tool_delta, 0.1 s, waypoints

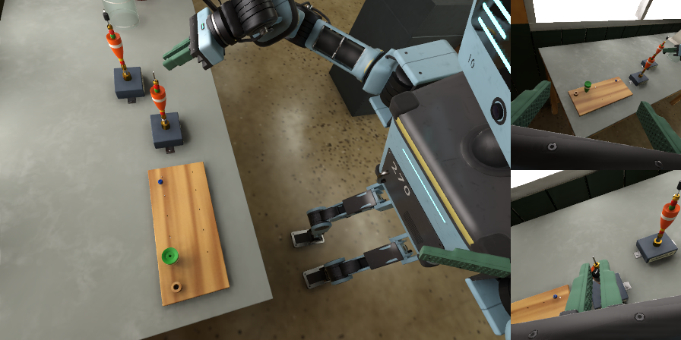R -121 417 475, -80 59 -11, -13 0 99, 11. L 219 265 -5, -85 44 30, 33 1 94, 110. Base. Camera 680, 14 87 47, 99 -15 0

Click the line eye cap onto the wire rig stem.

R509497513501500499489 B500500500
